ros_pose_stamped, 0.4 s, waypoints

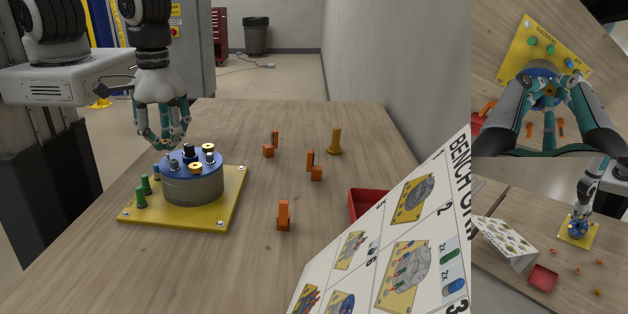R 359 -141 127, 0 0 -100, 31 95 0, 20, tips 0 -17 147, 17 -5 147, 11 15 146, -11 15 147, -17 -6 147. Base. Camera 626 -697 392, -19 87 -46, 98 20 -4
pose: {position: {x: 0.3587, y: -0.1409, z: 0.1266}, orientation: {x: -0.158, y: -0.987, z: 0.002, w: 0.000}}
gripper: {position: 0.0203}
thumb: {thumb_x: 0.0000, thumb_y: -0.0175, thumb_z: 0.1465}
index: {index_x: 0.0172, index_y: -0.0049, index_z: 0.1466}
middle: {middle_x: 0.0114, middle_y: 0.0149, middle_z: 0.1463}
ring: {ring_x: -0.0107, ring_y: 0.0148, ring_z: 0.1468}
little: {little_x: -0.0174, little_y: -0.0063, little_z: 0.1466}
base: {forward: 0.0000, left: 0.0000, turn_left: 0.000}

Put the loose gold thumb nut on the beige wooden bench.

pose: {position: {x: 0.3626, y: -0.2115, z: 0.1566}, orientation: {x: -0.161, y: -0.987, z: 0.001, w: 0.000}}
gripper: {position: 0.0055}
thumb: {thumb_x: 0.0000, thumb_y: -0.0049, thumb_z: 0.1395}
index: {index_x: -0.0005, index_y: -0.0010, index_z: 0.1358}
middle: {middle_x: -0.0002, middle_y: 0.0010, middle_z: 0.1358}
ring: {ring_x: 0.0013, ring_y: -0.0011, ring_z: 0.1354}
little: {little_x: -0.0005, little_y: 0.0016, little_z: 0.1359}
base: {forward: -0.0003, left: -0.0003, turn_left: 0.000}
